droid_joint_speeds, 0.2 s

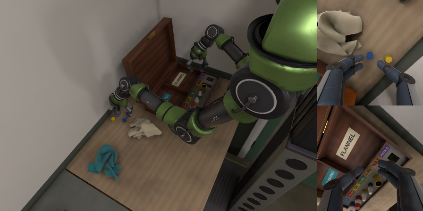R joints 24 -11 118 35 -87 120, 410 -300 120, -1 0 -100, -77 -64 0, 34, tips 0 -26 145, 12 25 146, -12 25 147. L joints -15 20 71 -30 -64 -128, 631 127 61, 0 0 -100, 87 50 0, 30, tips 0 24 145, 12 -23 147, -12 -23 147. Torso joints 736. Base. Camera 114 593 983, 33 -52 -79, -87 -49 -3

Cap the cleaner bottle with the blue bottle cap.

[0.00, 0.00, 0.00, 0.00, 0.00, 0.00, 0.73, 0.000, 0.000, 0.000, 0.000, 0.000, 0.000, 0.000, 0.000, 0.000, 0.00, 0.01, -0.03, -0.01, 0.02, 0.02, 0.76, 0.000, 0.000, 0.000, 0.000, 0.000, 0.000, 0.000, 0.000, 0.000, 0.000, 0.000, 0.000, 0.00]
